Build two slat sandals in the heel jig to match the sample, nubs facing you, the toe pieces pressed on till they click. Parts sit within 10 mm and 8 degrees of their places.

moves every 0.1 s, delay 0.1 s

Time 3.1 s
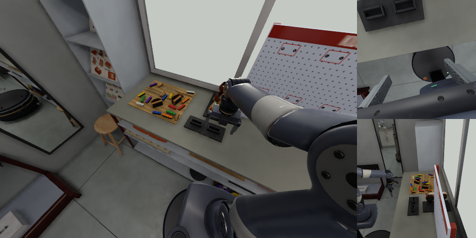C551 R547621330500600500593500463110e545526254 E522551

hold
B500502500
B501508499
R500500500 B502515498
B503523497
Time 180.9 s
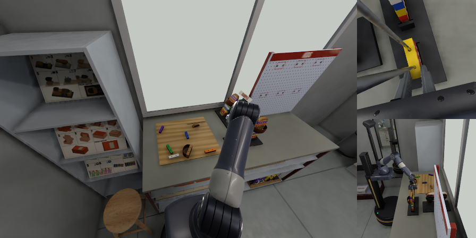C543 R612692399539592508520500402019e563579339 E488543

hold
hold
hold
hold
R493488499
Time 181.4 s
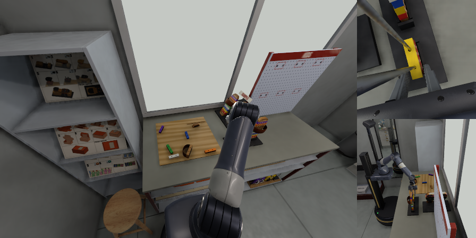C543 R612693399539592507520500402031e564580340 E488543

R484477499
R472479501500500499500
R463490504500500499540
R455497508501500498540
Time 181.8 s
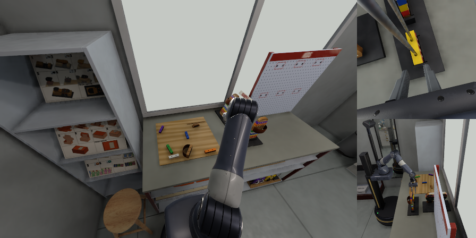C543 R603686400540591508520499402032e559574339 E488543

R451501509501500496540
R450503510501499495540
R449503510501499495536
R449502511501500496500
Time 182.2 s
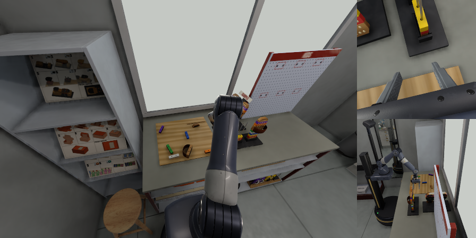C543 R582687404545589509521500402068e546573342 E488543

R448502511501500496500
R449501510501499495500
R450501508501499495500
R450502507502500495500
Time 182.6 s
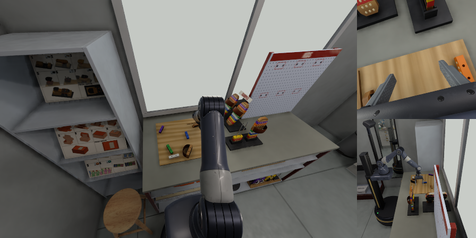C543 R560687409551585511521499402091e531575345 E488543

R449503508502500495500
R450502509501499496500
R451501510501499496500
R453503510501500496500
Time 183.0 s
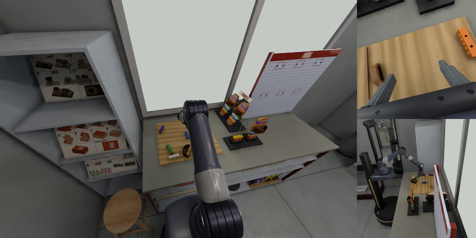C543 R538689414557581513522500402091e516581347 E488543

R453507509501500497500
R463513507
R475517505
R489512502
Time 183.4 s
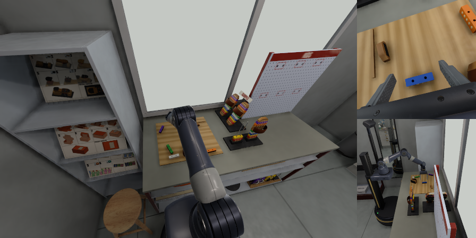C543 R520693418560579513522500402091e504590348 E488543

hold
hold
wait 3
R502499499
hold
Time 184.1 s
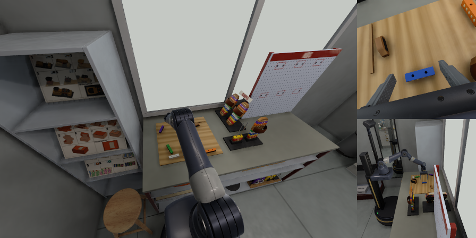C543 R518695418560579514522500402091e503594349 E488543

hold
R501500500
hold
hold
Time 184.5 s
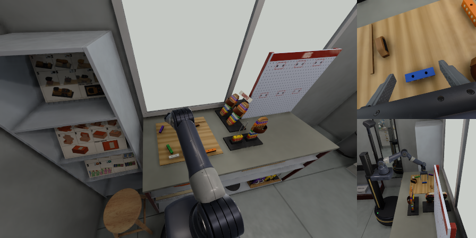C543 R518695418560579514522500402091e503594349 E488543

R502508500
R503517501
R503520500
R502518500
